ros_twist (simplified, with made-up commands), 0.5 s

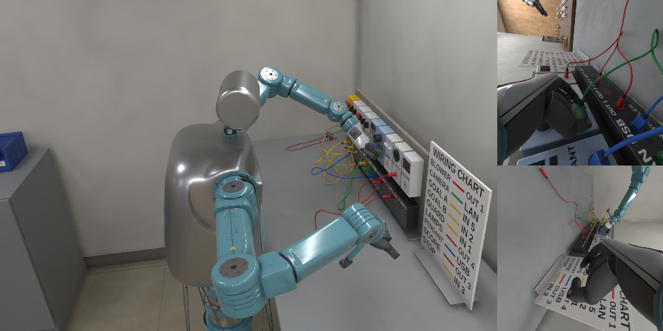R 440 -341 229, 67 1 -74, -1 100 0, 15, tips 17 26 106, 17 68 108, 6 43 74. L 606 256 181, 65 -2 -76, 1 100 -2, 5, tips 18 -32 107, 18 -60 107, 7 -45 63. Base. Camera 70 -1213 921, 4 90 -44, 99 -9 -9

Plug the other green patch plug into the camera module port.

right_twist: {linear: {x: 0.000, y: 0.000, z: 0.000}, angular: {x: 0.00, y: 0.00, z: 0.00}}
right_gripper: {position: 0.015}
right_thumb: {thumb_x: 0.000, thumb_y: 0.000, thumb_z: 0.000}
right_index: {index_x: 0.000, index_y: 0.000, index_z: 0.000}
right_middle: {middle_x: 0.000, middle_y: 0.000, middle_z: 0.000}
left_twist: {linear: {x: 0.019, y: -0.001, z: 0.001}, angular: {x: 0.00, y: 0.00, z: 0.00}}
left_gripper: {position: 0.000}
left_thumb: {thumb_x: 0.000, thumb_y: 0.000, thumb_z: 0.000}
left_index: {index_x: 0.000, index_y: 0.000, index_z: 0.000}
left_middle: {middle_x: 0.000, middle_y: 0.000, middle_z: 0.000}
cmd_vel: {linear: {x: 0.000, y: 0.000}, angular: {z: 0.000}}
